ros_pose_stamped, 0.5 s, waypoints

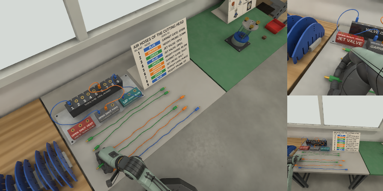R 541 260 -3, -4 42 -91, 100 6 -2, 2, tips 23 40 127, 25 67 129, 8 54 76, -13 52 68. Base. Camera 384 187 948, 36 -30 -88, -52 -85 7
pose: {position: {x: 0.5411, y: 0.2597, z: -0.0034}, orientation: {x: -0.669, y: -0.711, z: -0.142, w: 0.163}}
gripper: {position: 0.0018}
thumb: {thumb_x: 0.0231, thumb_y: 0.0396, thumb_z: 0.1274}
index: {index_x: 0.0249, index_y: 0.0672, index_z: 0.1292}
middle: {middle_x: 0.0081, middle_y: 0.0539, middle_z: 0.0756}
ring: {ring_x: -0.0134, ring_y: 0.0519, ring_z: 0.0676}
base: {forward: 0.0000, left: 0.0000, turn_left: 0.000}

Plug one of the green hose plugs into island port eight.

pose: {position: {x: 0.5404, y: 0.2597, z: 0.0255}, orientation: {x: -0.669, y: -0.711, z: -0.141, w: 0.164}}
gripper: {position: 0.0000}
thumb: {thumb_x: 0.0227, thumb_y: 0.0415, thumb_z: 0.1268}
index: {index_x: 0.0249, index_y: 0.0652, index_z: 0.1286}
middle: {middle_x: 0.0081, middle_y: 0.0539, middle_z: 0.0766}
ring: {ring_x: -0.0134, ring_y: 0.0509, ring_z: 0.0686}
